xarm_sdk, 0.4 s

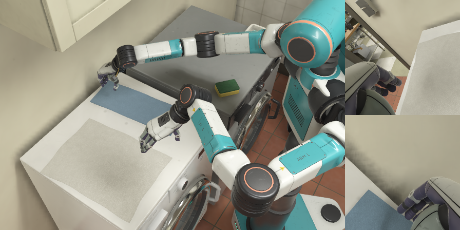R 669 -459 67, 0 0 -100, 77 -64 0, 43, tips 15 18 122, 21 77 123, 4 77 123, -12 78 120, -28 79 107. L 521 -1 239, 0 0 -100, -100 0 0, 93, tips 15 10 122, 21 -103 119, 4 -105 123, -13 -106 119, -28 -102 98. Camera 613 712 1207, -12 -64 -76, -98 19 0
right.set_servo_cartesian([668.9, -458.8, 66.7, -179.9, 0.1, 50.5])
right.set_gripper_position(397)
right.move_thumb(14.9, 18.4, 122.3)
right.move_index(21.1, 76.8, 123.0)
right.move_middle(4.0, 77.0, 122.7)
right.move_ring(-12.4, 77.8, 119.8)
right.move_little(-28.0, 79.5, 106.9)
left.set_servo_cartesian([521.3, -1.4, 238.9, 179.9, 0.0, -90.0])
left.set_gripper_position(850)
left.move_thumb(15.0, 9.7, 122.0)
left.move_index(21.2, -103.4, 119.0)
left.move_middle(4.0, -105.0, 122.9)
left.move_ring(-12.5, -105.6, 119.4)
left.move_little(-28.4, -101.5, 98.4)

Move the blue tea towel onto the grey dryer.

right.set_servo_cartesian([674.0, -462.1, 22.7, -180.3, -0.1, 50.5])
right.set_gripper_position(402)
right.move_thumb(14.9, 18.4, 122.4)
right.move_index(21.1, 76.9, 123.0)
right.move_middle(4.1, 77.6, 122.5)
right.move_ring(-12.5, 77.7, 119.8)
right.move_little(-28.0, 79.4, 107.0)
left.set_servo_cartesian([521.0, -1.4, 238.8, 180.0, 0.0, -89.9])
